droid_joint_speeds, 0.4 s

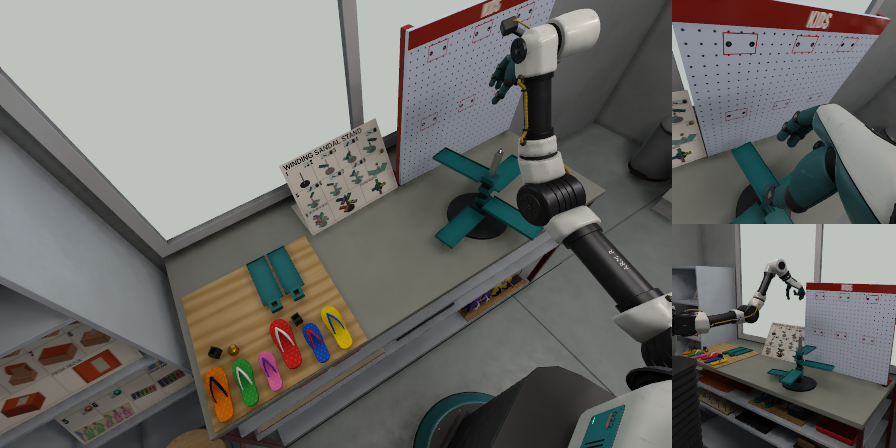R joints 90 32 63 -6 -110 36, 534 -560 534, 31 12 -94, 41 -91 2, 54, tips 15 12 124, 24 81 126, 6 82 126, -10 41 66, -22 39 60. Torso joints 330. Base. Camera 305 239 1025, 47 -40 -79, -75 -65 -12

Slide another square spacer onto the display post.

[-0.89, -0.12, 0.72, -0.17, -0.08, 0.89, 0.43, 0.000, 0.000, 0.000, 0.000, 0.000, 0.000, 0.000, 0.000, 0.000, 0.000, 0.000, 0.000, 0.000, 0.000, 0.000, 0.000, 0.000, 0.000, 0.000]
